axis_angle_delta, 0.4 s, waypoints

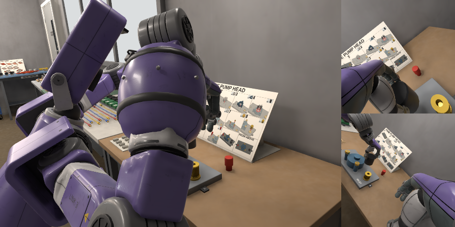R 332 -299 321, 0 0 -100, 91 42 0, 52, tips 15 13 124, 23 80 125, 6 81 125, -10 40 66. L 501 24 170, 0 0 -100, -100 -4 0, 49, tips 15 -13 124, 24 -77 125, 6 -77 125, -10 -43 56. Base. Camera 56 -718 517, 43 85 -30, 88 -47 -7

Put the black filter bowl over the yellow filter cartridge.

right position: -0.1 -0.1 0.0; rotation: 0.91 -0.42 0.02 0.1; gripper: 5.3; thumb: -0.1 -0.2 0.0; index: 0.0 0.0 0.0; ring: 0.0 0.0 0.0
left position: -2.2 -6.3 -2.2; rotation: -0.13 0.20 -0.97 2.3; gripper: 3.5; thumb: 0.2 -3.0 -0.6; index: -0.1 1.5 -0.3; middle: 0.0 1.7 -0.5; ring: 0.0 0.0 0.0
base: 0.0 0.0 0.0
